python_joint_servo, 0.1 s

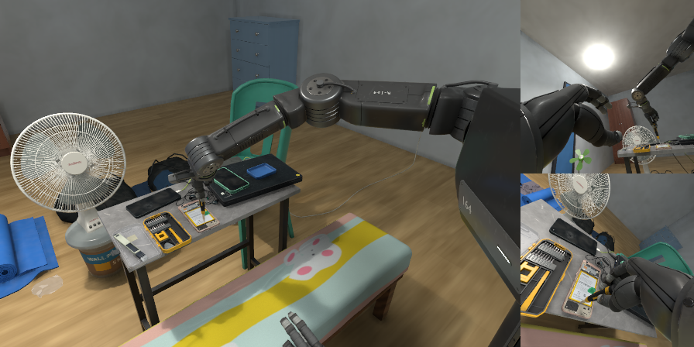R joints 91 22 -120 54 69 -74 102, 671 -292 105, -4 -5 -100, 47 -88 2, 6, tips 12 30 104, 20 48 104, 5 49 104, -9 36 47, -18 35 42. L joints -7 43 -41 109 31 38 21, 399 81 110, 54 -82 -19, -42 -7 -90, 40, tips 13 -13 104, 20 -66 105, 5 -66 105, -9 -34 56, -18 -33 50. Torso joints 554. Camera 416 414 602, 11 -86 -50, -99 -12 0
right.servo_j([1.587, 0.392, -2.086, 0.935, 1.201, -1.296, 1.776])
right.gripper.move(0.006)
right.move_thumb(0.012, 0.030, 0.104)
right.move_index(0.020, 0.048, 0.104)
right.move_middle(0.005, 0.049, 0.104)
right.move_ring(-0.009, 0.036, 0.047)
right.move_little(-0.018, 0.035, 0.042)
left.servo_j([-0.119, 0.754, -0.707, 1.904, 0.538, 0.671, 0.358])
left.gripper.move(0.040)
left.move_thumb(0.013, -0.013, 0.104)
left.move_index(0.020, -0.066, 0.105)
left.move_middle(0.005, -0.066, 0.105)
left.move_ring(-0.009, -0.034, 0.056)
left.move_little(-0.018, -0.033, 0.050)
torso.move(0.554)

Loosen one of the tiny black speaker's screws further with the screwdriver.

right.servo_j([1.582, 0.390, -2.086, 0.931, 1.199, -1.292, 1.777])
right.gripper.move(0.000)
right.move_thumb(0.015, 0.047, 0.098)
right.move_index(0.018, 0.038, 0.101)
right.move_middle(0.005, 0.040, 0.100)
left.move_ring(-0.009, -0.034, 0.055)
